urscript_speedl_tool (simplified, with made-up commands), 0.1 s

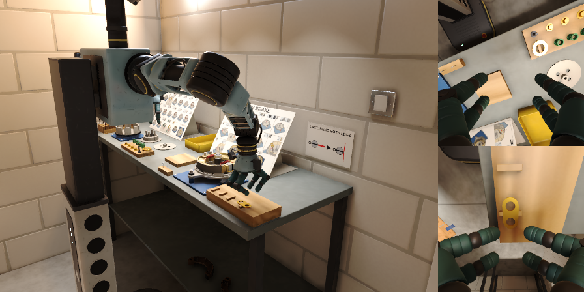R 94 441 940, 5 100 -7, 80 0 59, 25, tips 19 -19 109, 19 22 109, -19 22 109, -19 -23 109. L -309 328 1531, 0 100 0, -25 0 97, 62, tips 18 39 131, 19 -39 131, -19 -39 132, -19 40 132. Base. Camera 527, 0 29 96, 100 0 0

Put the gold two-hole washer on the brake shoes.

right: speedl(in_tool([0.000, 0.000, 0.000, 0.00, 0.00, 0.00]), a=5)
right: rq_move(215)
right: set_thumb([0.000, 0.004, -0.018])
right: set_index([0.000, -0.033, -0.026])
right: set_middle([0.000, -0.025, -0.026])
right: set_ring([0.000, 0.027, -0.026])
left: speedl(in_tool([0.000, 0.000, 0.000, 0.00, 0.00, 0.00]), a=5)
left: rq_move(112)
left: set_thumb([0.000, 0.000, 0.000])
left: set_index([0.000, 0.000, 0.000])
left: set_middle([0.000, 0.000, 0.000])
left: set_ring([0.000, 0.000, 0.000])
set_base([0.000, 0.000, 0.00])
